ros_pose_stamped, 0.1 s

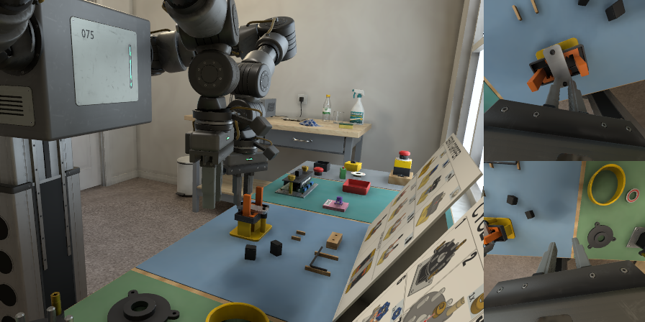R 440 -138 160, 0 0 -100, 11 -99 0, 30. L 423 101 77, 0 0 -100, -66 -76 0, 16. Base. Camera 654 -676 361, -28 93 -23, 95 30 4
right_pose: {position: {x: 0.4399, y: -0.1379, z: 0.1600}, orientation: {x: 0.998, y: 0.057, z: -0.001, w: 0.001}}
right_gripper: {position: 0.0301}
left_pose: {position: {x: 0.4227, y: 0.1014, z: 0.0766}, orientation: {x: 0.937, y: -0.350, z: -0.001, w: 0.001}}
left_gripper: {position: 0.0162}
base: {forward: 0.0000, left: 0.0000, turn_left: 0.000}

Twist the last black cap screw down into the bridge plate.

right_pose: {position: {x: 0.4398, y: -0.1385, z: 0.1600}, orientation: {x: 0.998, y: 0.056, z: 0.000, w: 0.001}}
left_pose: {position: {x: 0.4221, y: 0.1007, z: 0.0775}, orientation: {x: 0.994, y: -0.108, z: 0.000, w: 0.001}}
base: {forward: 0.0001, left: 0.0000, turn_left: 0.000}
